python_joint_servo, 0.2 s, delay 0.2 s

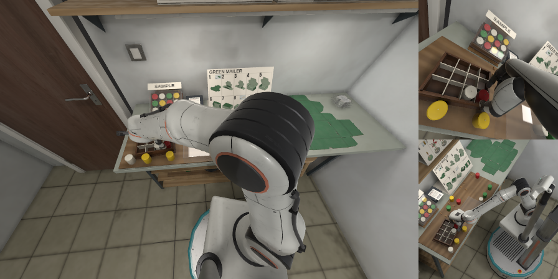R joints -64 17 110 -61 50 78, 407 481 83, 0 0 -100, 99 11 0, 27, tips 21 33 176, 21 100 178, 9 61 105, -14 57 93, -30 56 84. Torso joints 480. Camera 13 172 697, 58 10 -81, 18 -98 0
arm.servo_j([-1.115, 0.294, 1.912, -1.068, 0.867, 1.360])
arm.gripper.move(0.027)
arm.move_thumb(0.021, 0.033, 0.176)
arm.move_index(0.021, 0.100, 0.178)
arm.move_middle(0.009, 0.061, 0.105)
arm.move_ring(-0.014, 0.057, 0.093)
arm.move_little(-0.030, 0.056, 0.084)
torso.move(0.480)

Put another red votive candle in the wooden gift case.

arm.servo_j([-0.981, 0.164, 2.025, -1.021, 0.788, 1.250])
arm.gripper.move(0.033)
arm.move_thumb(0.021, 0.028, 0.177)
arm.move_index(0.021, 0.105, 0.178)
arm.move_middle(0.009, 0.061, 0.104)
